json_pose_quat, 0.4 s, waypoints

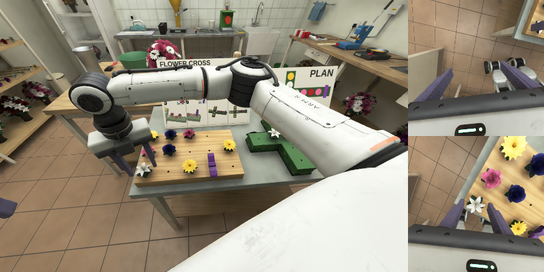R 436 44 40, 0 0 -100, 3 -100 0, 62. L 352 308 175, 0 0 -100, 0 -100 0, 128. Base. Head -26 46. Camera 142 -35 427, 62 -30 -73, -44 -90 0
{"right": {"position": [0.436, 0.044, 0.040], "rotation": [0.001, 1.000, 0.015, -0.001], "gripper": 0.062}, "left": {"position": [0.352, 0.308, 0.175], "rotation": [0.000, 1.000, 0.000, 0.000], "gripper": 0.128}, "base": [0.000, 0.000, 0.000], "head": [-0.452, 0.811]}

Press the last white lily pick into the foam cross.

{"right": {"position": [0.436, 0.043, 0.026], "rotation": [0.000, 1.000, 0.015, 0.000]}, "left": {"position": [0.352, 0.309, 0.175]}, "head": [-0.451, 0.811]}
